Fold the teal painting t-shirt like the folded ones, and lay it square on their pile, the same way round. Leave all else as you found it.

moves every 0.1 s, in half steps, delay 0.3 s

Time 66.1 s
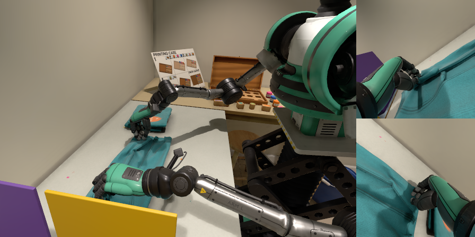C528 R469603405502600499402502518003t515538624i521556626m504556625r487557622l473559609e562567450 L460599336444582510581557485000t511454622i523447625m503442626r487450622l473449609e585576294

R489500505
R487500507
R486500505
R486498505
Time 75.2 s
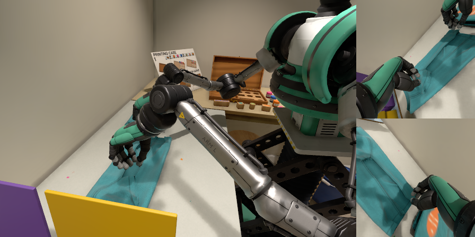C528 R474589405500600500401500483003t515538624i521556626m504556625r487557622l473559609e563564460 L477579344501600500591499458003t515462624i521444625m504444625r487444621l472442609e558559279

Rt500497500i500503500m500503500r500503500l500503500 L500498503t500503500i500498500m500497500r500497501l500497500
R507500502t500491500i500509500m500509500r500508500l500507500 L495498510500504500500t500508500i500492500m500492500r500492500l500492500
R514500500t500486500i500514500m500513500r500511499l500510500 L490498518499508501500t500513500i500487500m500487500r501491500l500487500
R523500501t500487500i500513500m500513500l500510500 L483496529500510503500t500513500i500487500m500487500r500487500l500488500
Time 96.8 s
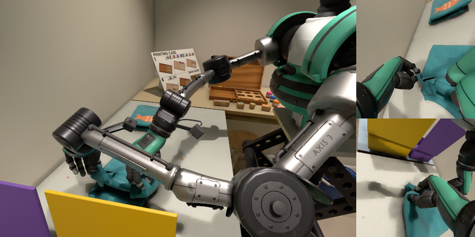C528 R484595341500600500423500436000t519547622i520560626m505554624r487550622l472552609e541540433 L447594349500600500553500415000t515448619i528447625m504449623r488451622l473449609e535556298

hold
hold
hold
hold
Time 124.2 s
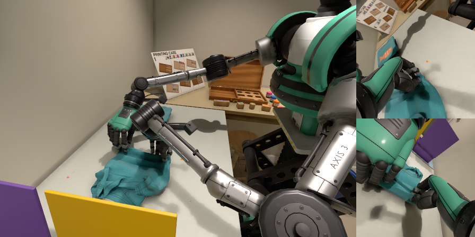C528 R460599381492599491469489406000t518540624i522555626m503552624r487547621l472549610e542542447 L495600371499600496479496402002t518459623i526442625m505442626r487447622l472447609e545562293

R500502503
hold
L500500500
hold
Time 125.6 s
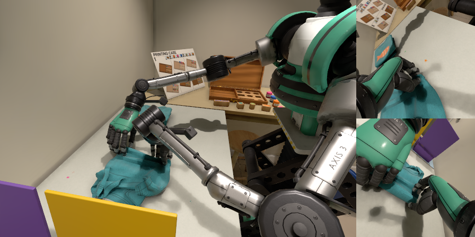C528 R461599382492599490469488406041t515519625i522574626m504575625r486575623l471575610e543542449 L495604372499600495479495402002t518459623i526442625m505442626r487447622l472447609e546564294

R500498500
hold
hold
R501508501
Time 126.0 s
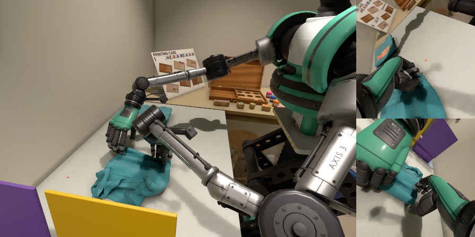C528 R461598382492599490469488406049t515515625i521579626m504579625r488579622l473581609e543542449 L495604372499600495479495402002t518459623i526442625m505442626r487447622l472447609e546564294

R503516500
R504524502497500500500
R504526504
R504524504
R504516502499500499500
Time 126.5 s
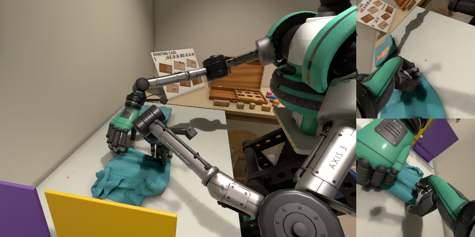C528 R461600383492599490469488406048t515515625i521579626m504579625r488579622l473581609e543543449 L495604372499600495479495402002t518459623i526442625m505442626r487447622l472447609e546564294

R503510500
hold
hold
Ri499499500
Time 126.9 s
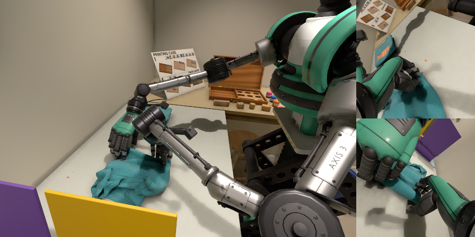C528 R462604383492599488469486406049t515515625i521579626m504579625r488579622l473581609e544545448 L495604372499600495479495402002t518459623i526442625m505442626r487447622l472447609e546564294

Ri499499499
R500502500m500499500
R500504500
R500504500
R500504500i501499500
hold
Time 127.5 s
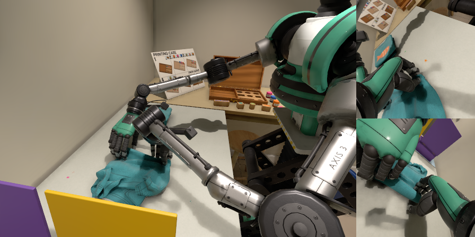C528 R462605383492599488469486406048t515515625i520578625m504578625r488579622l473581609e544545448 L495604372499600495479495402002t518459623i526442625m505442626r487447622l472447609e546564294

hold
R499504499t500505500i500495501m500495500r500495500l500496500
R497504494
R499502493t500501500i500501500m500499500r500495500l500495500
Rt501509498i500496499m500497499r500494500l500493500
Rt501517497i500492499m500495499
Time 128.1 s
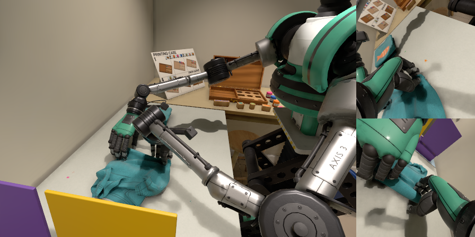C528 R462605383492599488469486406047t515515625i521577625m504577625r488578622l473580609e544545448 L495604372499600495479495402002t518459623i526442625m505442626r487447622l472447609e546564294

Rt501520496i500490498m500494499
R500502500t499494501i500501500m500501501r500504500l500504500
Ri500505501
R500502500t499492502i500501501m500499501r500499500l500499500
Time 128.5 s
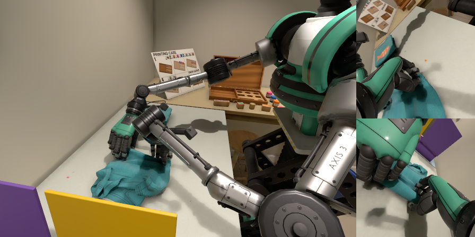C528 R461605382492599488469486406031t516526623i521572625m504572624r488570622l473572609e544545447 L495604372499600495479495402002t518459623i526442625m505442626r487447622l472447609e546564294

R499502496t500504500m500499500r500494500l500494500
R497502491t501516497i500494499m500497499
Rt500500501i500499500m500498500r500499500l500499500
R499502496t500503499i500498500r500497500l500497500
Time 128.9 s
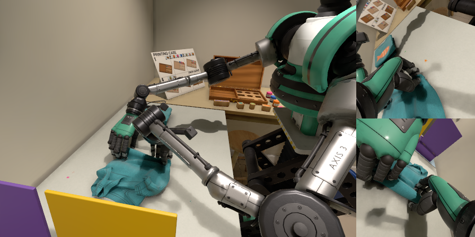C528 R461605382492599488469486406034t515523624i521571625m504572625r488573622l473575609e544545447 L495604372499600495479495402002t518459623i526442625m505442626r487447622l472447609e546564294

R499502499t501508498i500495499m500497500r500496500l500496500
Rt501509498
Rt500503499i500498500m500499500r500497500l500497500
Rt500498501i500500501
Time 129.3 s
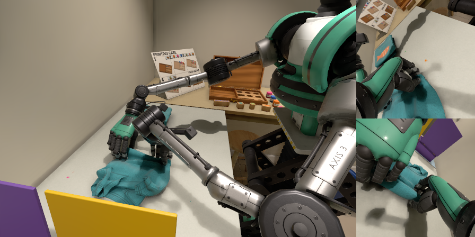C528 R461605381492599488469486406022t515529624i521566624m504568624r488567622l473570609e543545445 L495604372499600495479495402002t518459623i526442625m505442626r487448622l472447609e546564294

R500504500t500502500i500498500m500498500l500498500
R499504496t501511496i500493498m500496499r500499500
R499504493t501514495i500491497m500495499r500498500l500498500
Rt501509497i500494499
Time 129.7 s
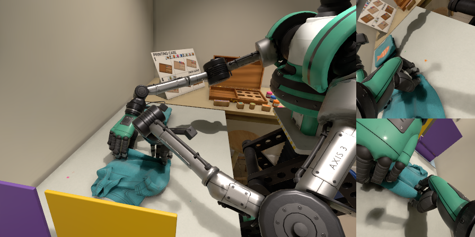C528 R461605381492599488469486406015t516535623i521564625m504566624r488563622l473565609e543545445 L495604372499600495479495402002t518459623i526442625m505442626r487448622l472447609e546564294

R499504499t500504499m500498500
Rt500502500i499497500r500499500
Rt500500501i500498500m500499501r500498500l500499500
R499504499t500507498i500494499m500497500l500498500
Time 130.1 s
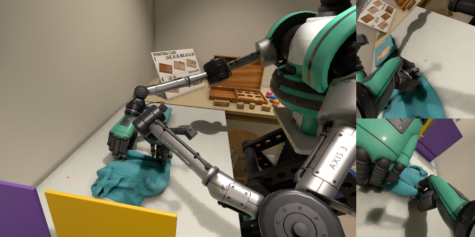C528 R461605380492599488469486406006t516541621i521561624m504563624r488561622l473563609e543545444 L495604372499600495479495402002t518459623i526442625m505442626r487448622l472447609e546564294

R496504496t502520492i500488496m500494499
R497504494t502523489i499486495m500493498r500498500l500498500
R499504496t502521491i499487495
Rt501517492i499488496r500498500l499498500
Rt501515494i499490497m500496499
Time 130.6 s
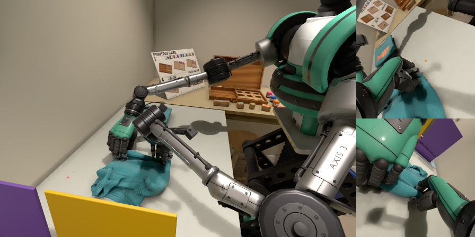C528 R461605379492599488469486406005t516540622i521560624m504561624r488559622l473561609e543544443 L495604372499600495479495402002t518459623i526442625m505442626r487448622l472447609e546564294

Rt501512495i499491497r500498500
Rt500510497i500492498m501497500l500499500
Rt500507498i500493498
R499504499t501518493i500488496m500495498
R497504494t503528486i499482493m500492496r500499499l500499500
Rt503528485m500492496
R499504496t503528485i499481492
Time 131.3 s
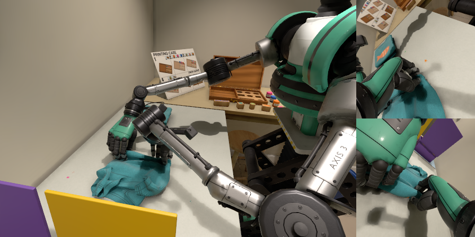C528 R460605379492599488469486406004t516540622i521560625m504560625r488556622l472558609e543544442 L495604372499600495479495402002t518459623i526442625m505442626r487448622l472447609e546564294

Rr500499500
Rm501491496l500499500
Rt503528485m501491497
hold
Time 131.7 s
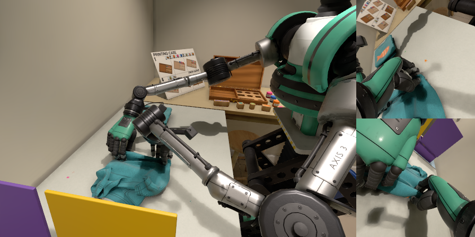C528 R460605378492599488469486406003t516542622i520560625m504559624r488556621l472557609e542544441 L495604372499600495479495402002t518459623i526442625m505442626r487448622l472447609e546564294

Ri499480492r500499500
Rm500491496
hold
Rr500499500
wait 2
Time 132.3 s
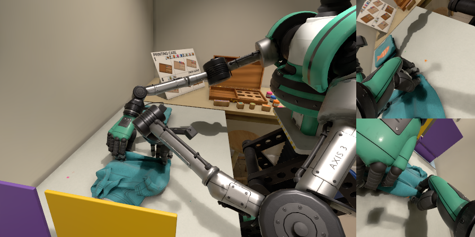C528 R460605378492599488469486406003t515542622i518560625m504558625r487555622l472556609e543544441 L495604372499600495479495402002t518459623i526442625m505442626r487448622l472447609e546564294

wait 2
R500496500 L499492499
R500484500503500500500 L499480496500498500500
R499470501i502479492 L496466493
R497456500503500500500l500499500 L496454493501498499500
R497446500506502500500t504529485 L496444493
R496438501506502500500r500499500 L496436493
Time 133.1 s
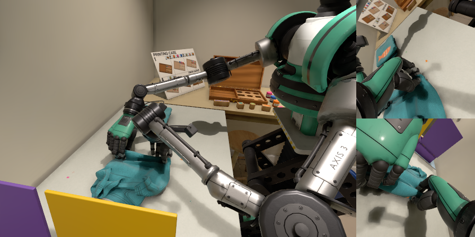C528 R460603378492599489469487406003t515542622i518561625m504558624r487554622l472556609e542544443 L494601371499600495480495402002t518459623i526442625m505442626r487448622l472447609e546563294

R497432503506500500500m501491496 L495428494501498499500
R494424503506500500500 L494422497
R493418504506500500500 L493416501501498499500
R491414505504500502500e486452508 L491410505
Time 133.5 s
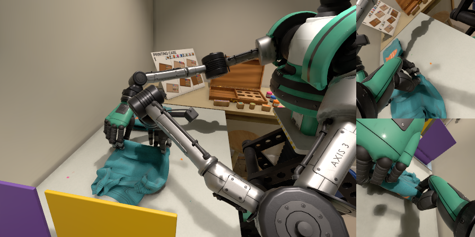C528 R460591378492599492469490406002t516542622i519560626m504558625r487554622l472555609e541539446 L493588370499600496480496402002t518459623i526442625m505442626r487448622l472447609e543560292

R490414507504500502500 L490412510503498500500
R490414507504500502500 L488416511
R488420508506500503500 L490422515501498499500
R490428512506500503500 L491428522501498499500
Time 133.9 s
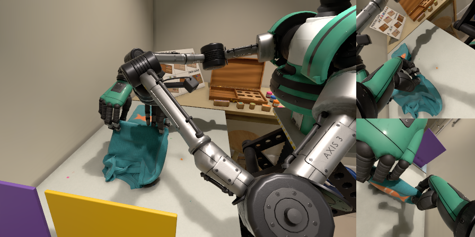C528 R458573379491600496469493405003t516542622i519560626m504559625r487553622l472555609e538531448 L492569370500600498482497402002t517459623i526442625m505442626r487448622l472447609e537556294

R491436520506500503500 L489436529501496499500
R491442528506500503500 L490444534
R490452531506500503500 L492452535501498501500
R493460528504500502500 L493460531501498501500
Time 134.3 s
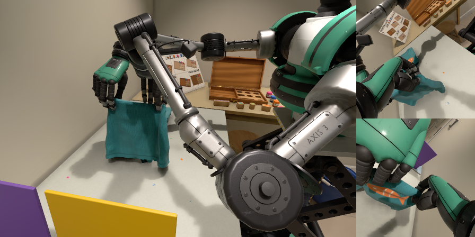C528 R455556382489599500469496405003t516542622i519560626m504559625r487553622l472555609e536522448 L489553374500600499484499401002t517459623i526442625m505442626r487448622l472447609e529550299

R496468523504500502500 L494468525
R497476517 L497478520500498500500
R498488510503500500500 L500490511
R500496503 L501496504
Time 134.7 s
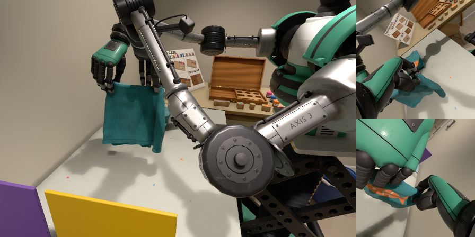C528 R453546388487599503469499405003t516542622i519560626m504558625r487553622l472555609e536516449 L487543381500600500485500401002t517459623i526442625m505442626r487448622l472447609e523545306

hold
hold
hold
hold
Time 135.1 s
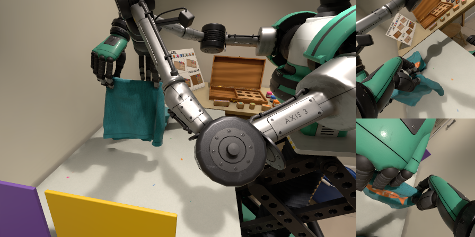C528 R453544390487599505469500405003t516542622i519560626m504558625r487553622l472555609e536514449 L487541384500600499486499401002t517459623i526442625m505442626r487448622l472447609e521543309

hold
hold
hold
hold
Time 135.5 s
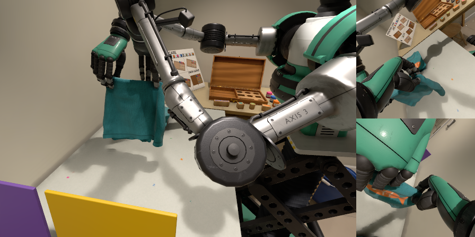C528 R453544390487599505469500405003t516542622i519560626m504558625r487553622l472555609e536514449 L487541383500600499486500401002t517459623i526442625m505442626r487448622l472447609e521543309

hold
hold
hold
hold
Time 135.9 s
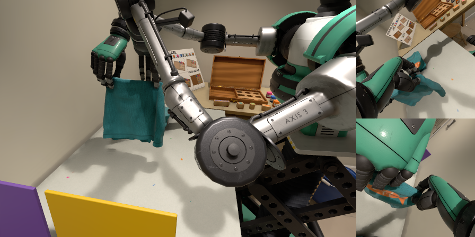C528 R453544390487599505469500405003t516542622i519560626m504558625r487553622l472555609e536514449 L487541383500600499486500401002t517459623i526442625m505442626r487448622l472447609e521543309

hold
hold
hold
hold
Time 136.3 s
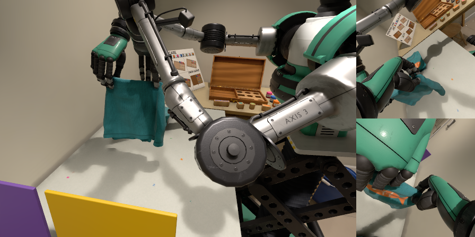C528 R453544390487599505469500405003t516542622i519560626m504558625r487553622l472555609e536514449 L487541383500600499486500401002t517459623i526442625m505442626r487448622l472447609e521543309

hold
hold
hold
hold
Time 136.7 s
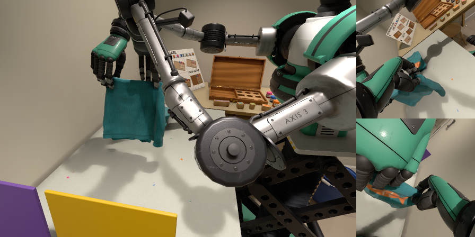C528 R453544390487599505469500405003t516542622i519560626m504558625r487553622l472555609e536514449 L487541383500600499486500401002t517459623i526442625m505442626r487448622l472447609e521543309

hold
R501498507 L501498507503500500500
R501498516 L501498516
R501498527e505496523 L501498527503500500500
R502498537 L500496538503500500500
R501498545501500501500 L501496545503500500500
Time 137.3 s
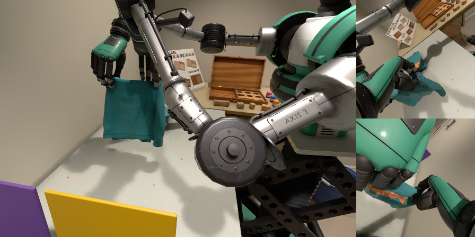C528 R453544390487599505469500405003t516542622i519560626m504558625r487553622l472555609e536514450 L487541384500600500486500401002t517459623i526442625m505442626r487448622l472447609e521544309

R501496551501498501500 L501496548506500500500
R504496557 L501498554507500499500
R504498562 L501500559507500499500
R503500568503500500500 L503498568507500502500
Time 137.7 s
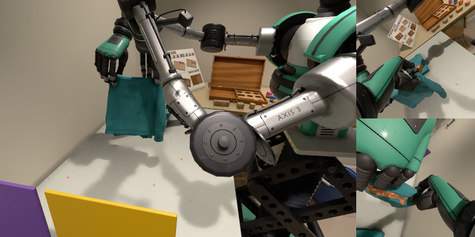C528 R453544398486599505469500405003t516542622i519560626m504558625r487553622l472555609e537514455 L487541392500600502486502401002t517459623i526442625m505442626r487448622l472447609e519543314

R505500572504500502500 L503496574508500500500
R505498578504498502500 L503498577508500500500
R504498581e519496537 L504500581508500500500
R504500584503500503500 L506498585510500499500e497486544
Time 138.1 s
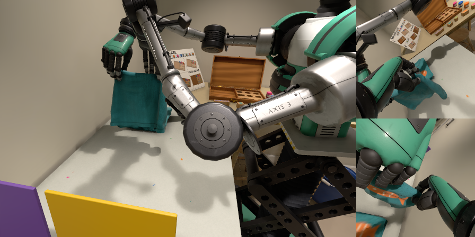C528 R454544411486599506470501405003t516542622i519560626m504558625r487553622l472555609e540515463 L487540405501600507486507401002t517459623i526442625m505442626r487448622l472447609e518543323

R506502588 L507496587511498500500e490472531
R508504588504500502500 L507500587511498500500e491472528
R507504587507500502500 L508502588513498499500e497484541
R507504587507500502500 L508502588513498499500
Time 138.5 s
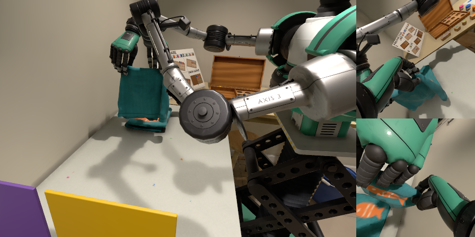C528 R455543429484598508470503405003t516542622i519560626m504558625r487553622l472555609e544515472 L488540423502599513486513402001t517459622i526442626m505442626r487448622l472447609e517541334

R506506588506500503500 L508502588513496499500
R506506585506500503500 L509504585513496499500i494520491
R507506581506500503500 L507506581513498499500e510486546
R507504575507500502500 L506504574511498500500e503474535
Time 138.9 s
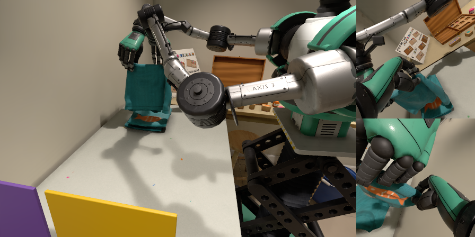C528 R456545448482598511470506405003t516542622i519560626m504558625r487553622l472555609e548516479 L490540442503598521487521403001t517458622i526442626m505442626r487448622l472447609e516536343

R508504570507500502500 L506506568510496502500e502470531
R506506562 L505510561508496500500e505474528
R507506554504500502500 L502510555510498499500e506478530
R507508548 L504512548508498500500e508482526
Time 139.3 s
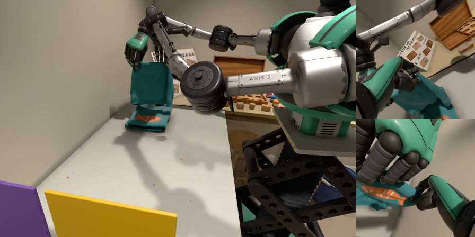C528 R458546467480597515470509405003t516542622i519560626m504558625r487553622l472555609e552516484 L492542461504596529489529405001t517458622i524441626m505442626r487448622l472447609e518533354

R504508543506500500500 L503512541507498502500e508484523
R505508534 L505510534506498500500i496521491e506486519
R505510528503500500500 L506510527504498499500e504488516
R505508523 L504506521504498499500e504490513
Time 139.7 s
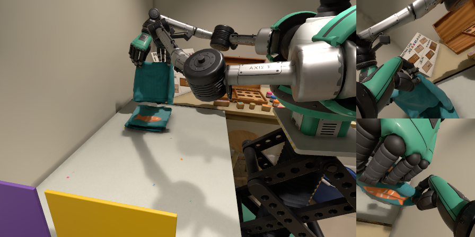C528 R459548479479596518470511405003t516542623i519560626m504558625r487553622l472555609e553515486 L493544473503594534491534406001t517458622i524441626m505442626r487448622l472447609e520527361

R502504514 L504502516e504492510
R503500506 Lm500512494e501496504
L501500501501500501500
hold
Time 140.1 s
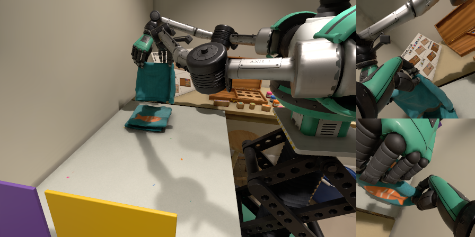C528 R460550486479596520470513405003t516542623i519560626m504558625r487553622l472555609e554515486 L494546480503593537492537407001t516458622i523441626m505442626r487448622l472447609e521524365

R500500500
hold
hold
hold
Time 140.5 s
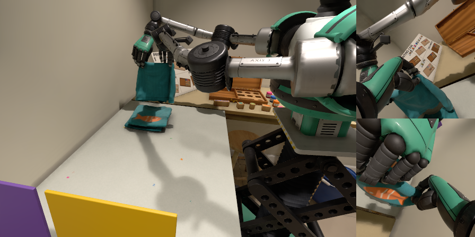C528 R460550487479596520470513405003t516542623i519560626m504558625r487553622l472555609e554515486 L494547481503593538492538408001t516458622i522441626m505442626r487448622l472447609e521524365

hold
hold
hold
hold
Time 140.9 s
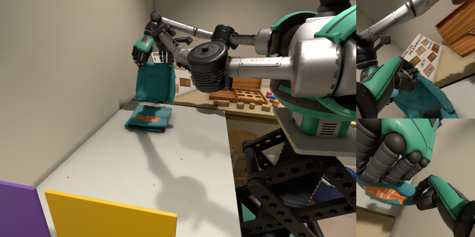C528 R460550487479596520470513405003t516542623i519560626m504558625r487553622l472555609e554515486 L494547481503593538492538408001t516458622i522441626m505442626r487448622l472447609e521524365

hold
hold
hold
R499504493 L499502493
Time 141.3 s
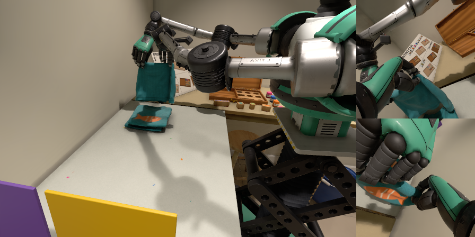C528 R460550487479596520470513405003t516542623i519560626m504558625r487553622l472555609e554515486 L494547481503593538492538408001t516458622i522441626m505442626r487448622l472447609e521524365

R496508484501500499500 L496508484e491500481
R495512477 L495512477e485496473
R495514474501500499500 L497512473e483496467
R494516470503500497500 L498514469499500499500e483500464
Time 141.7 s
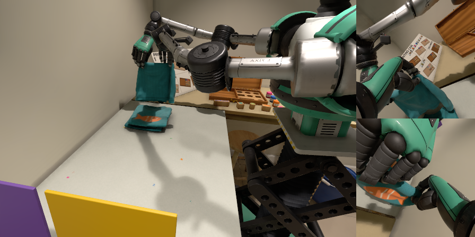C528 R460551486479596520470513405003t516542623i519560626m504558625r487553622l472555609e554515486 L494547481503593538492538408001t516458622i522441626m505442626r487448622l472447609e521524365

R493518466 L497516465e486512461
R491520462503500497500 L494518459
R493522457 L493522454501502499500
R492518450503500497500 L492522447504502499500
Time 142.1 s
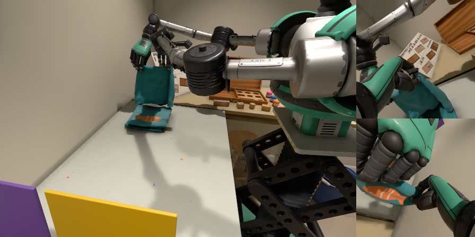C528 R459554481481596521471515406003t516542623i519560626m504558625r487553622l472555609e553517485 L493550475503593537492537408001t516458622i522441626m505442626r487448622l472447609e517524357

R493520449503500497500 L492522445504500499500
R493522446504500499500 L493524443503500500500
R495528450504500499500 L498526445503500500500
R496530452503500497500e492506486 L497532450504502499500
